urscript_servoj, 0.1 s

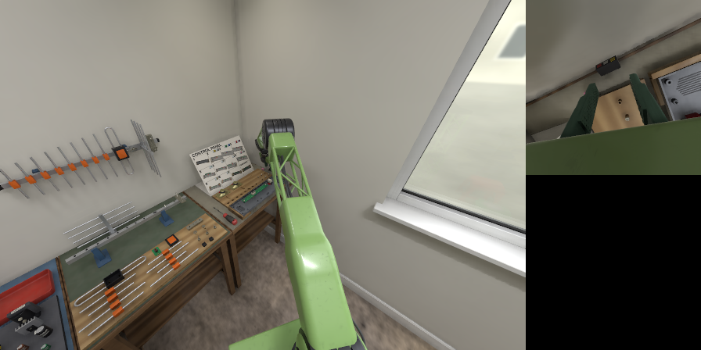R joints 8 62 63 -19 46 72, 1125 -203 39, 16 -26 -95, -92 -38 -6, 52. Torso joints 615. Base. Camera 25 170 760, 79 -23 -56, -28 -96 0
servoj([0.1367, 1.0740, 1.0926, -0.3295, 0.7998, 1.2644])
rq_move(127)
set_torso([0.615])
set_base([0.000, 0.000, 0.0000])

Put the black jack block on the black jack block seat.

servoj([0.1303, 1.0797, 1.1166, -0.4424, 0.7380, 1.2478])
